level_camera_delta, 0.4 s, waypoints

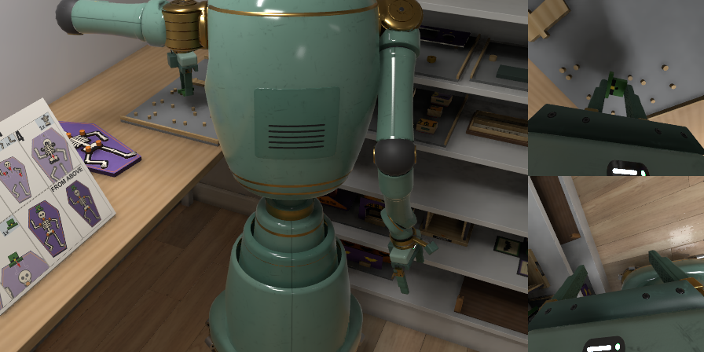R 402 1180 1259, 29 96 1, -50 16 -85, 110. L -228 802 1637, 0 100 0, 38 0 -92, 31. Base. Camera 1648, 0 56 83, 100 0 0

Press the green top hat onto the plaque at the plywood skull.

R500500500 L421500498499435500469 B500500500
